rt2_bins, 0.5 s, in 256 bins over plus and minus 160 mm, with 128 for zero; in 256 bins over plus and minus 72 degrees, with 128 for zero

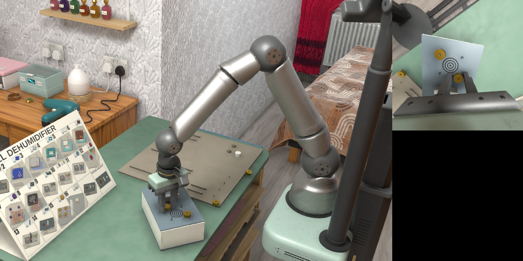R 407 291 98, 1 0 -100, 44 90 0, 29. Base. Camera -121 1188 921, 39 -79 -47, -88 -47 5

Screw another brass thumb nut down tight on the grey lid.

0 128 127 129 128 128 229 189 128 128 128
